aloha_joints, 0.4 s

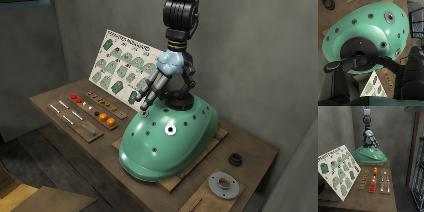R joints 10 59 -2 120 -29 3 -137, 532 -111 211, -5 -5 -100, -90 43 2, 14, tips 0 -22 157, 30 113 167, 0 16 159, -30 113 167. Torso joints 849. Base. Camera -1 -490 626, 64 52 -57, 67 -74 7
[0.169, 1.038, -0.034, 2.096, -0.499, 0.055, -2.385, 0.09, 0.000, -0.022, 0.157, 0.030, 0.113, 0.167, 0.000, 0.016, 0.159, -0.030, 0.113, 0.167, 0.849, 0.000, 0.000, 0.000]

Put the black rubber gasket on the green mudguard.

[0.179, 1.055, -0.028, 2.078, -0.493, 0.057, -2.376, 0.08, 0.000, -0.022, 0.157, 0.030, 0.117, 0.163, 0.000, 0.015, 0.159, -0.030, 0.117, 0.163, 0.850, 0.000, 0.000, 0.001]
